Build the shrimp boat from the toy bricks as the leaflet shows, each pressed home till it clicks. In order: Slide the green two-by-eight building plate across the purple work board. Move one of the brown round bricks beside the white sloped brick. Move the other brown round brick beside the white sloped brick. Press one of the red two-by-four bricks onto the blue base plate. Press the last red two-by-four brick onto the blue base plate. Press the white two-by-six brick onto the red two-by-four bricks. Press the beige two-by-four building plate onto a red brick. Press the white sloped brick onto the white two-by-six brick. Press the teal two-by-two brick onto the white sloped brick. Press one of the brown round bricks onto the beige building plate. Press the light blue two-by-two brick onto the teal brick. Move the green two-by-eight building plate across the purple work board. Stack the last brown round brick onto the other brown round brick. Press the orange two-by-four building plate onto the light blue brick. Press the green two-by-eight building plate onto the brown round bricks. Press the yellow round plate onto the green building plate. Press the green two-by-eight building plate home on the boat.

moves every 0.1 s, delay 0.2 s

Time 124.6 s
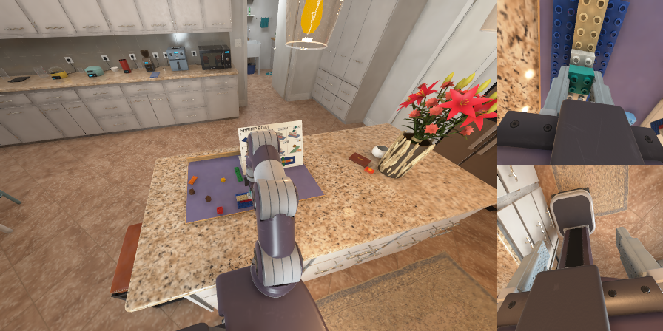C545 R601633228500600500524500403094e552535200 L506689389500600500478500598031e511575349 E576545

hold
hold
hold
L501501498
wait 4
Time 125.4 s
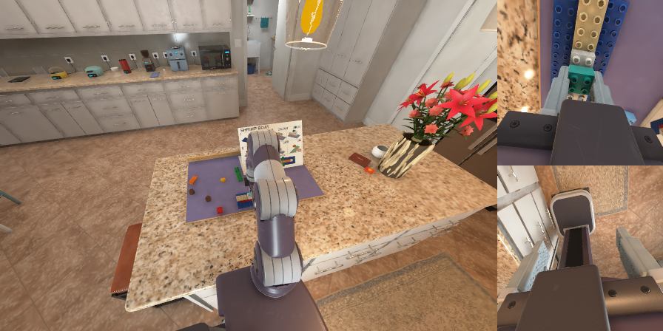C545 R601633228500600500524500403094e552535200 L507689389500600500478500598031e511575349 E576545

L500502498
hold
hold
L500503498
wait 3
L501502498
hold
L502502498
hold
hold
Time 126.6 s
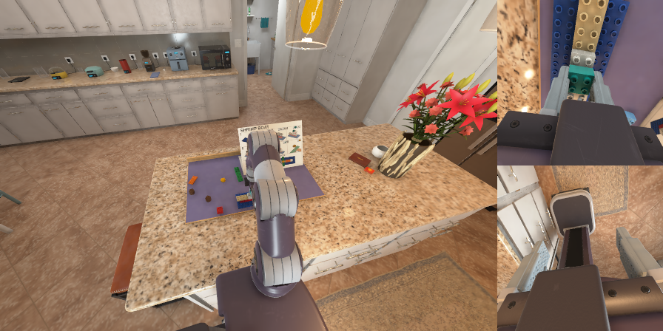C545 R601633228500600500524500403094e552535200 L506689389500600500478500598031e511575349 E576545

hold
L501502499
hold
hold
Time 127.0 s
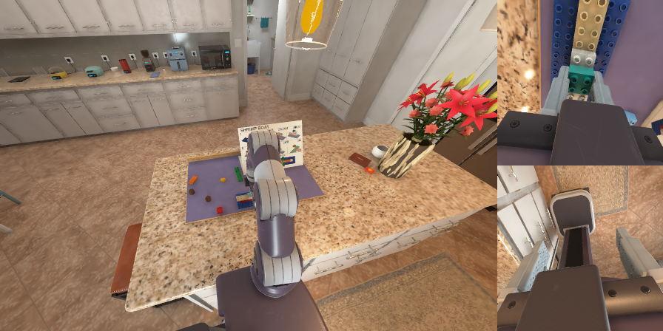C545 R601633228500600500524500403094e552535200 L507689389500600500478500598031e511575349 E576545

hold
L501505499
L501509498
L501509498
L501510498
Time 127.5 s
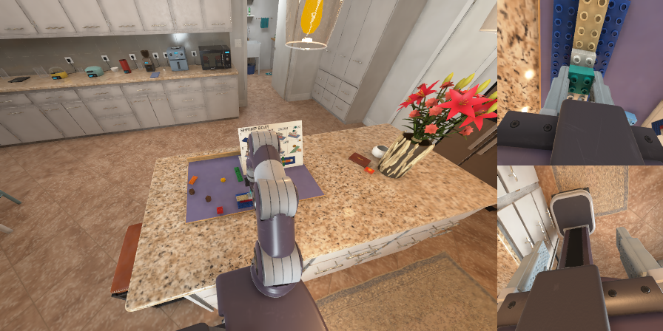C545 R601633228500600500524500403094e552535201 L507690390500600500478500598031e511576349 E576545

hold
L501509498
L501506498
L501502497
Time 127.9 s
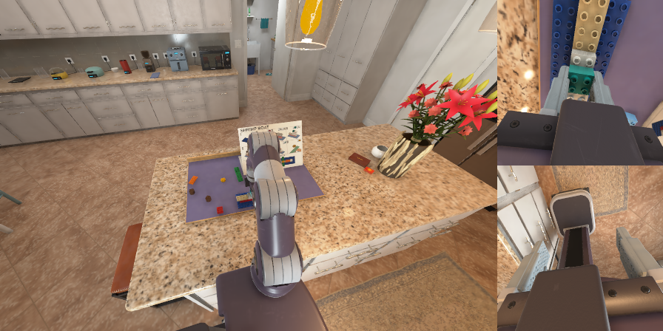C545 R601633228500600500524500403094e552535201 L507690390500600500478500598031e511576351 E576545

hold
hold
hold
L500499499500500500500
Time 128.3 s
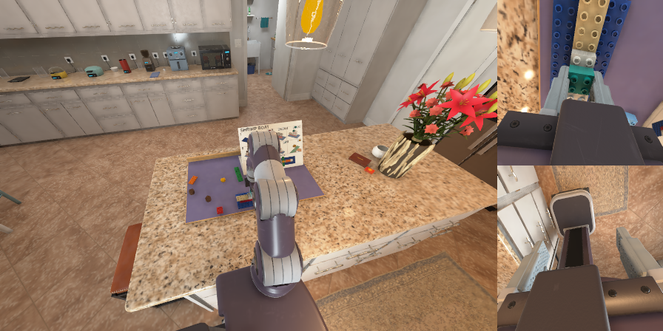C545 R601633228500600500524500403094e552535200 L507690389500600500478500598031e511575349 E576545

hold
hold
hold
L500499499500500500515
L500499499500500500506
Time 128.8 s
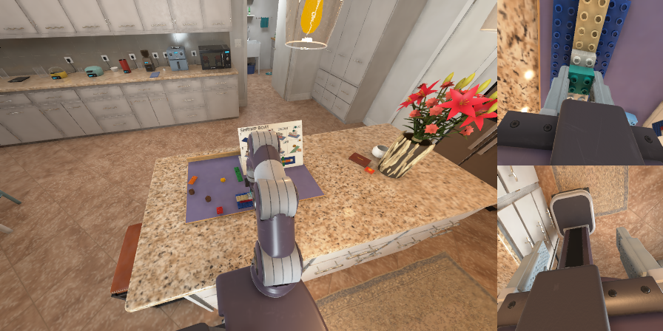C545 R601633227500600500524500403094e552535200 L507690389500600500478500598031e511575349 E576545

hold
hold
L500498499
L500493499
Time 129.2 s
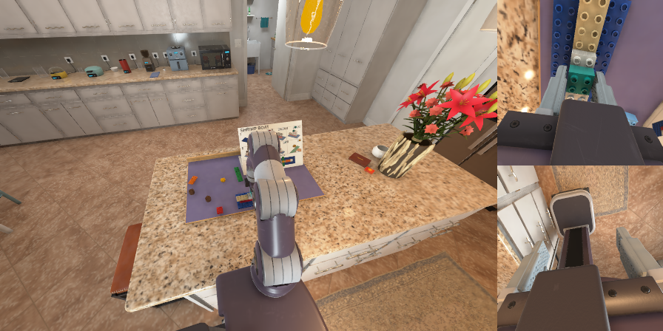C545 R601633227500600500524500403094e552535200 L507690389500600500478500598037e511575349 E576545

L500486499
L491477499500502500500
L479470499500506500505
L463476498500510500500
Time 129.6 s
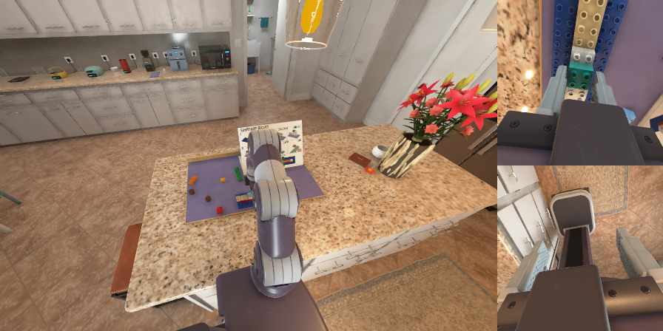C545 R601633227500600500524500403094e552535200 L506686389500600500478500598037e511573347 E576545

L450489497499513500503
L444499498499516500500
L444502498500517500503
L444503498500517500500
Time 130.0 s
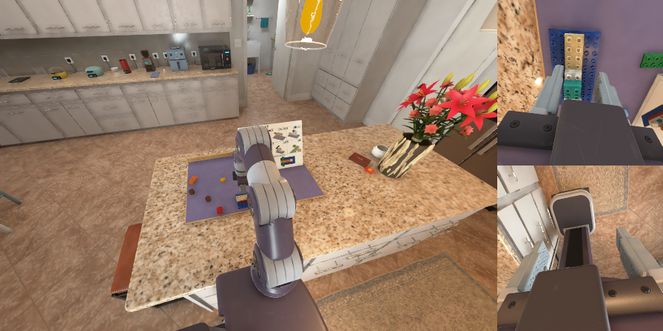C545 R601633228500600500524500403094e552535200 L490678389500600500494500600045e503569344 E576545

L444503498500518501503
L444503496500518501500
L444503494500517501500
L448507495500514501500
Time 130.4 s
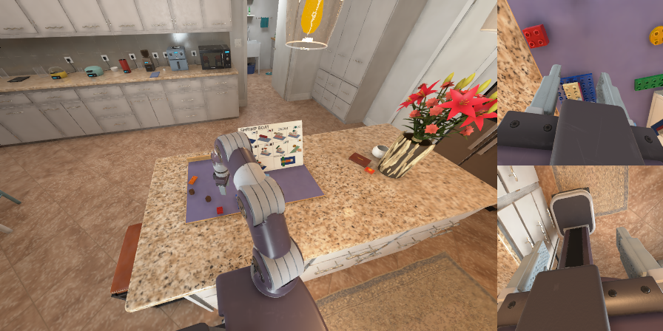C545 R601633227500600500524500403094e552535200 L466680389501600500520500598051e490574343 E576545

L453513496501511501500
L468516498501507501500
L484516499500504501504
L495513499
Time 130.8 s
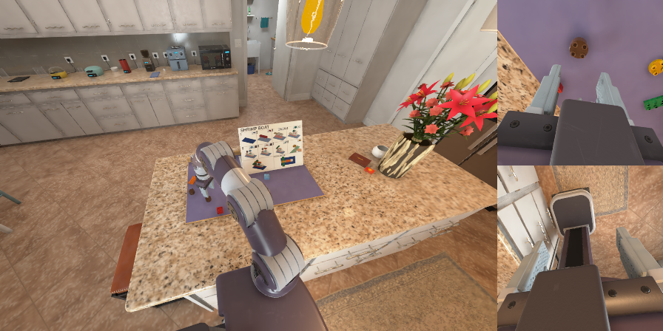C545 R601633227500600500524500403094e553535200 L446684387501600500538500593051e478582343 E576545

L500508499500500501497
L501504499
hold
hold
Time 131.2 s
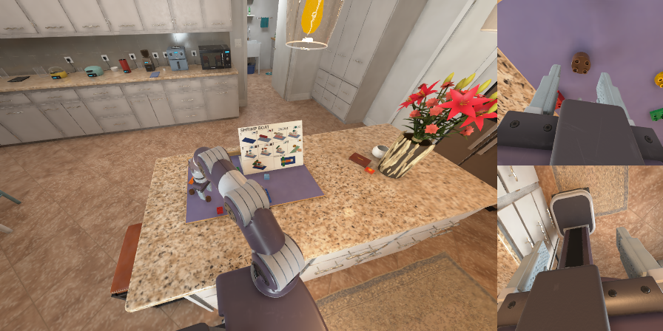C545 R601633227500600500524500403094e552535200 L443689387500600500540500592052e475587343 E576545

hold
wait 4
L502499499
hold
hold
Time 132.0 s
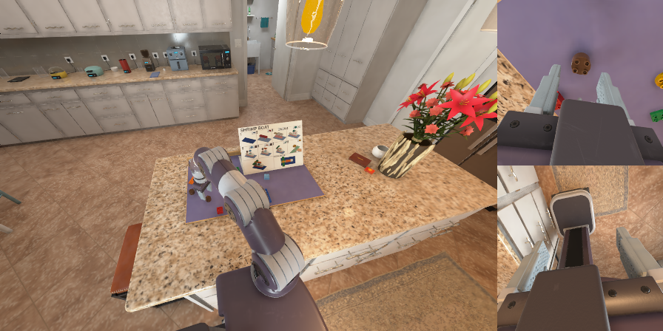C545 R601633227500600500524500403094e553535200 L443689387500600500539500592052e475588344 E576545

hold
L500503499500500500497
L500509499501500500504
L500516500
L501520500
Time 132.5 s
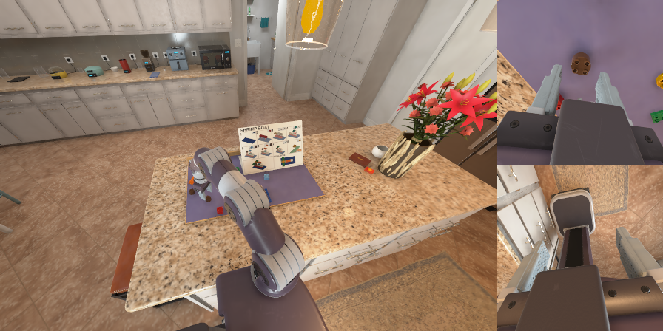C545 R601633227500600500524500403094e552535200 L443690387500600500539500592046e475588344 E576545

L501518499
L501513499
L501506499
L501503499500500500460
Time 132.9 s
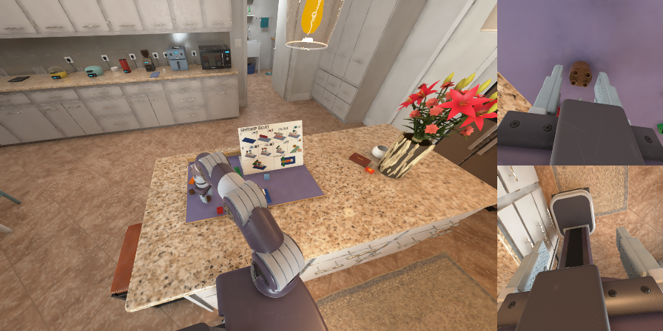C545 R601633227500600500524500403094e553535200 L443697387501600500539500592046e474594345 E576545

L501500499500500500460
L501499499500500500462
hold
L500498499
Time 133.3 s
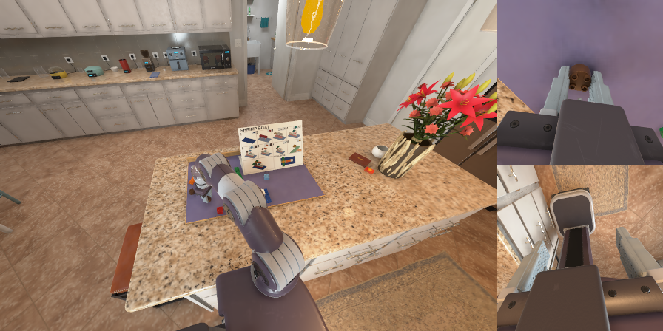C545 R601633227500600500524500403094e553535200 L443700387500600500539500592030e474595345 E576545

L501492499500501500500
L503484499500503500500
L508475500500508500500
L515468500500514500500
L526468500500519500500
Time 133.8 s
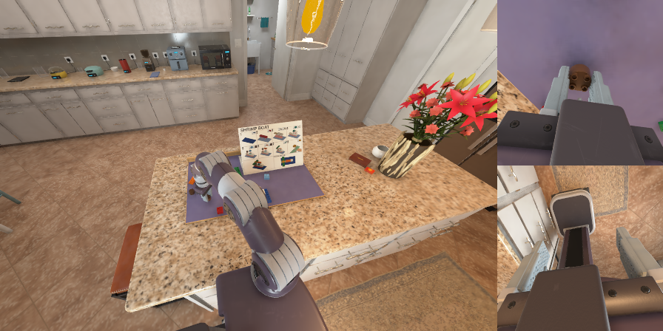C545 R601633227500600500524500403094e553535200 L444695387500600500543500590030e474593345 E576545

L536473499500522500500
L542482498499524500500
L544488498499525500500
L545491498499525499500
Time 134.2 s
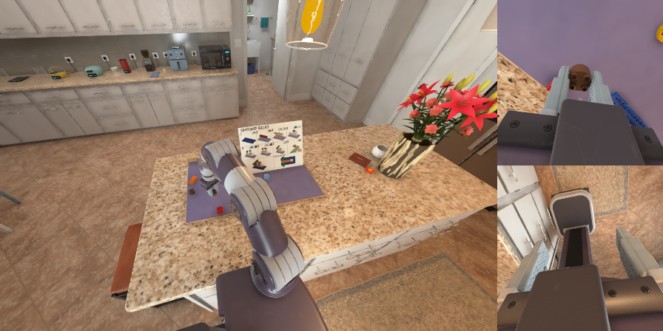C545 R601633227500600500524500403094e553535200 L455683387500600501566500575030e481580343 E576545

L544491499500525499500
L544492498500524499500
L545493496500523499500
L541495496499518500500
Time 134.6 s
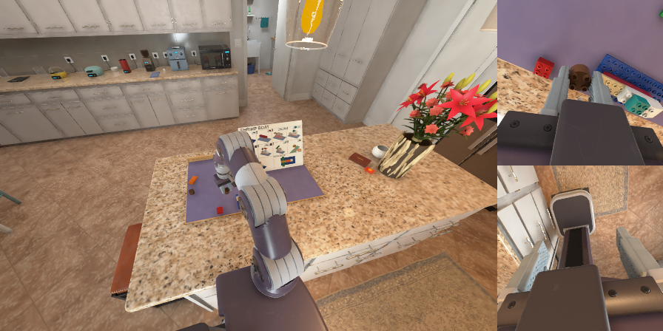C545 R601633227500600500524500403094e552535200 L474680387500600501589500546030e492572343 E576545

L535497497499514500500
L524502497500508499500
L514506498
L506507499
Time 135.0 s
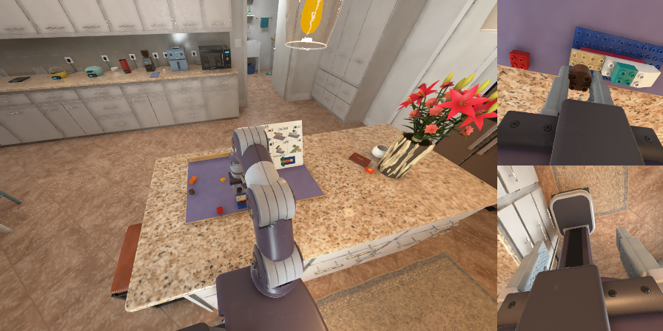C545 R601633228500600500524500403094e552535200 L489678386499600500597501523030e501568342 E576545

L501506499
hold
hold
L500499498
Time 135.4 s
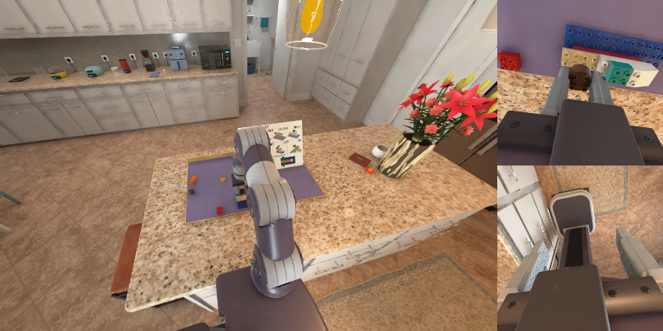C545 R601633228500600500524500403094e552535200 L492681386500600500597500522030e503569343 E576545

hold
hold
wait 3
L500499499
hold
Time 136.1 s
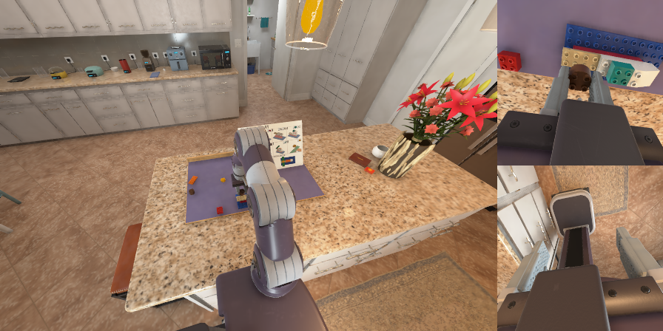C545 R601633227500600500524500403094e552535200 L491681385500600500597500522030e503569343 E576545

hold
L500506500
L500512501
L500518501
L500519501
L501515500
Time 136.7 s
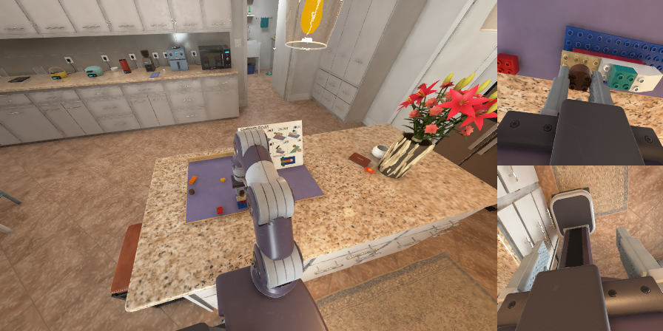C545 R601633228500600500524500403094e552535200 L491685386500600500597500522030e502571345 E576545

L501508500
L502503499
L503501499
L502500500
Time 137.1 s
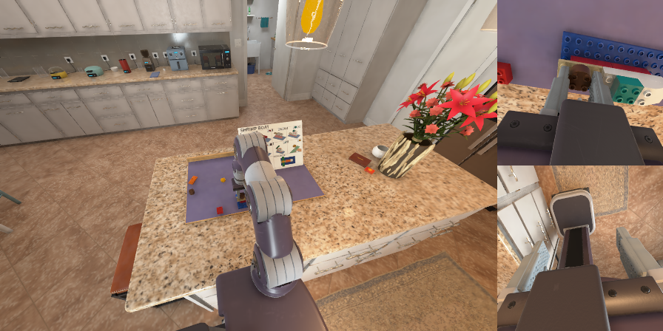C545 R601633227500600500524500403094e552535200 L492691386500600500597500522030e502576347 E576545

L499500501
L497501500
L496501498
L497501496
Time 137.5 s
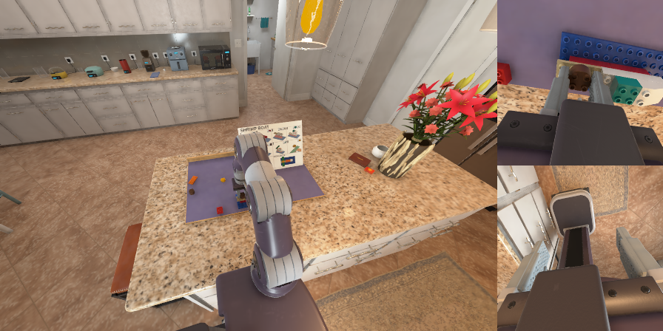C545 R601633228500600500524500403094e552535200 L492691387500600500597500522030e502577348 E576545

L499501494
L502501495
L504502496
L505502499
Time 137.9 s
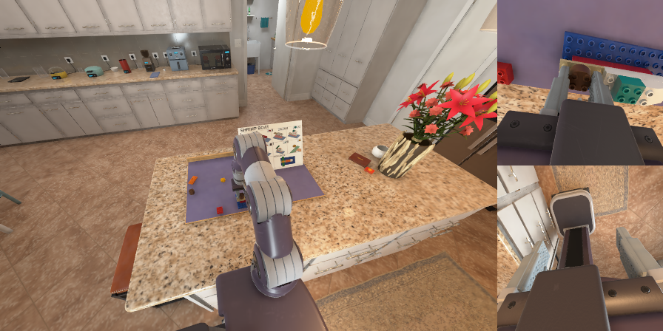C545 R601633228500600500524500403094e552535200 L491691386500600501597500522030e501576347 E576545

L503501502
L501502502
L499503501
L499507500
